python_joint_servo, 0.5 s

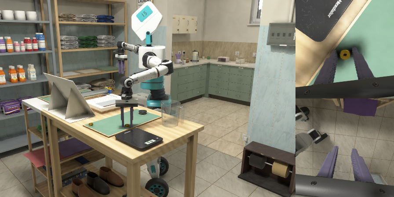R joints 95 61 -78 126 -78 102 18, 350 -241 177, 0 0 -100, 75 -66 0, 34. L joints 92 119 -104 82 90 -79 -120, 142 714 23, 0 0 -100, 99 12 0, 38. Torso joints 407. Base. Camera -92 2108 572, 8 -96 -26, -100 -8 1
right.servo_j([1.657, 1.068, -1.355, 2.207, -1.362, 1.774, 0.318])
right.gripper.move(0.034)
left.servo_j([1.614, 2.072, -1.808, 1.429, 1.579, -1.372, -2.094])
left.gripper.move(0.038)
torso.move(0.407)
base.move(0.000, 0.000, 0.000)

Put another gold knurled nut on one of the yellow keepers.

left.servo_j([1.614, 2.071, -1.809, 1.428, 1.579, -1.371, -2.094])
left.gripper.move(0.017)
